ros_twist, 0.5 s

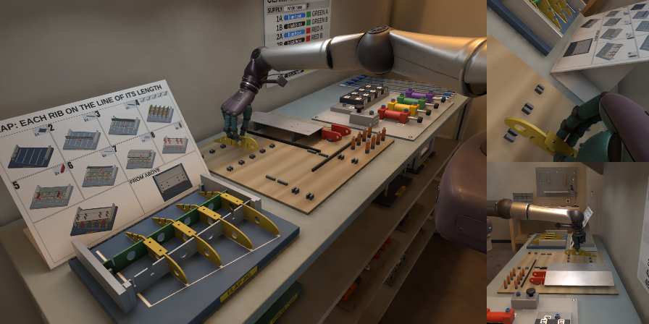R 731 -43 72, 10 2 -99, 3 100 2, 12, tips 15 33 124, 24 59 125, 7 60 125, -10 42 56, -22 42 51. Base. Camera 76 590 444, 63 -62 -46, -72 -69 -7

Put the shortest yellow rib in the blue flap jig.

twist: {linear: {x: -0.079, y: 0.032, z: 0.092}, angular: {x: -0.04, y: 0.01, z: 0.00}}
gripper: {position: 0.000}
thumb: {thumb_x: 0.000, thumb_y: 0.000, thumb_z: 0.000}
index: {index_x: 0.000, index_y: 0.000, index_z: 0.000}
middle: {middle_x: 0.000, middle_y: 0.000, middle_z: 0.000}
ring: {ring_x: 0.000, ring_y: 0.000, ring_z: 0.000}
little: {little_x: 0.000, little_y: 0.000, little_z: 0.000}
cmd_vel: {linear: {x: 0.000, y: 0.000}, angular: {z: 0.000}}
